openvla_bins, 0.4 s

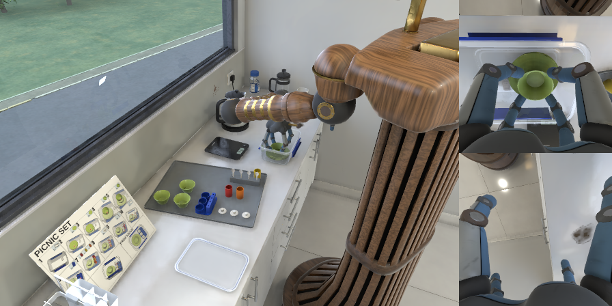R 558 -201 1978, 1 83 56, -18 -55 82, 195, tips 0 -110 179, 146 0 158, 0 110 179, -146 0 157. L 265 -40 1836, 5 84 55, 35 50 -79, 71, tips 0 46 178, 45 0 178, 0 -45 178, -45 0 178. Base. Camera 1102, -2 -82 -57

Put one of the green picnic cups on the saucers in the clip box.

128 128 128 128 128 128 255 128 128 128 128 128 128 128 128 128 128 128 128 130 130 131 131 126 131 73 128 128 128 128 128 128 128 128 128 128 128 128 128 128 128
